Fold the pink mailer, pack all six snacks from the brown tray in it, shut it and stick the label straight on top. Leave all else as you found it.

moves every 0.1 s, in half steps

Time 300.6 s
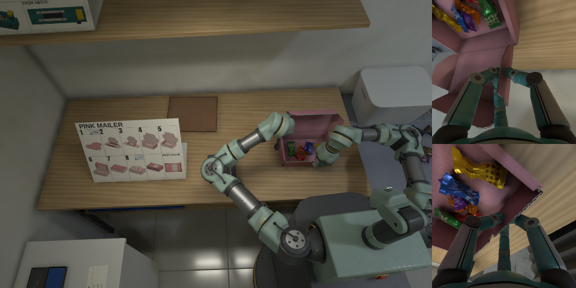C559 R603786394489599503510505401000t500492645i504505645m495504645e678745398 L568758426534579551410543493002t500509647i506498646m503488642e493740364

hold
hold
Lt501468478i466517466m515533477
L503500497501514496500t501478487i475512480m515522484
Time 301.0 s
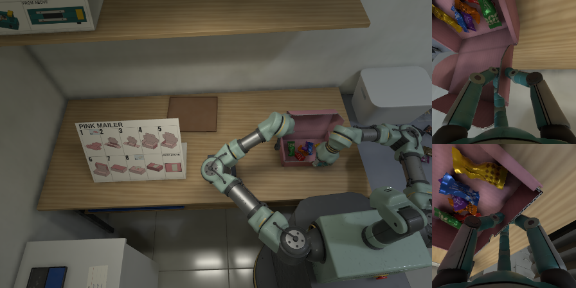C559 R603786394489599503510505401000t500492645i504505645m495504645e678745398 L568758426534579551410543493002t500509647i506498646m503488642e493740365

L488500490513546504500t500495498i494503497m503506498
L470498489525580513500t500501500i501500500m499500500
L457492492531600517500t500502500i502499499m498499500e450506449
L450484500532604517500t500503500i502499499m497499500e461490460
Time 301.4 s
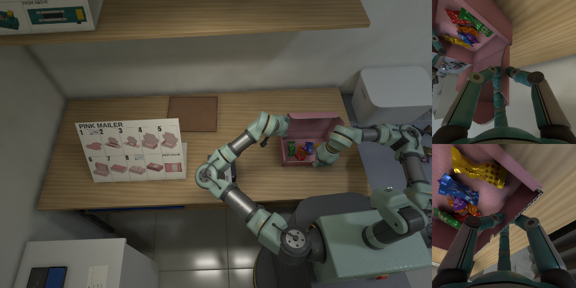C559 R603786394489599503510505401000t500492645i504505645m495504645e678745398 L563757425548576543413534537007t500512647i509497647m501486643e487741359

L445472503531592515500t500505499i505496499m495499500e469472469
L442456500526574511500t500514499i512492500m484497502
L442460508513550499500t500520499i518488500m474495503
L450486530489528480500t500516500i516489500m477496503
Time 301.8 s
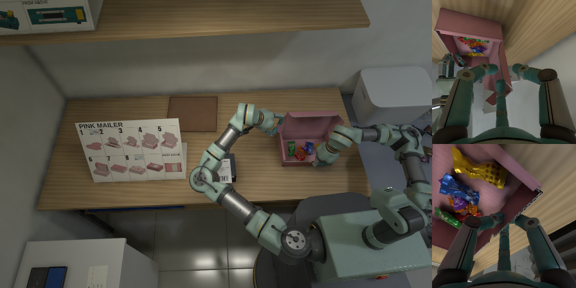C559 R603786394489599504510505401000t500492645i504505645m495504645e678745398 L554752425560574531434524571036t500529646i522488646m482483645e483736354

L462520554465510463500i510493500m484498502
L470540569453502453500
L476548570449498452500
L483546566452498455500
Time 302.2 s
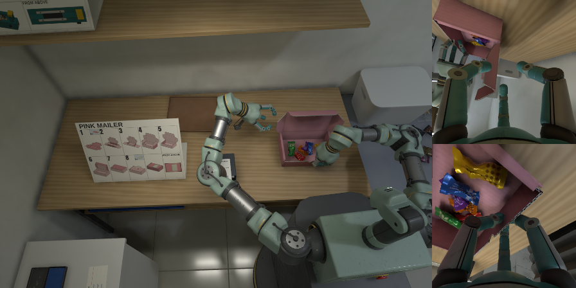C559 R603786394489599503510505401000t500492645i504505645m495504645e678745398 L549757435578561511446557562051t500534646i529483646m472482646e489740361

L496542559457496461500m499500500
L528536541472496473500
L554532523485498485500
L552520508
